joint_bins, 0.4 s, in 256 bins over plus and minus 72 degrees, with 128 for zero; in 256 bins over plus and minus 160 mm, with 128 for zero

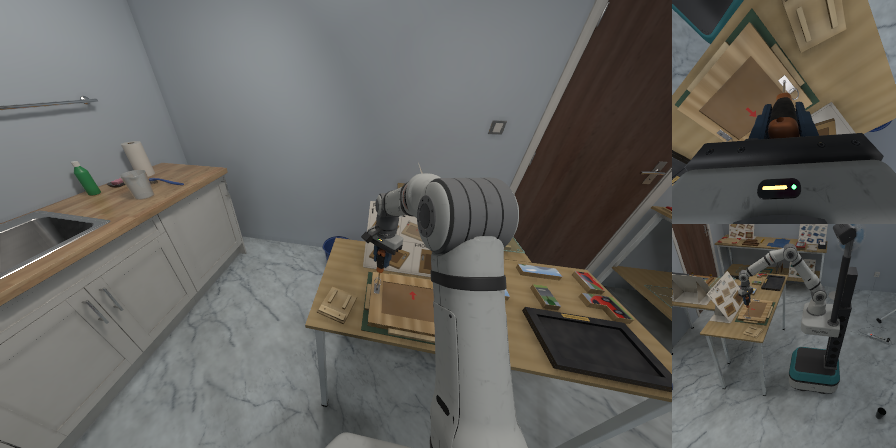R joints -12 31 92 -1 58 48, 617 112 986, 0 -1 -100, 59 81 -1, 33. Torso joints 480. Base. Camera 10 166 1531, 82 15 -55, 18 -98 0

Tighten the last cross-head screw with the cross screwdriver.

128 128 128 128 128 154 1 128 128 128 128
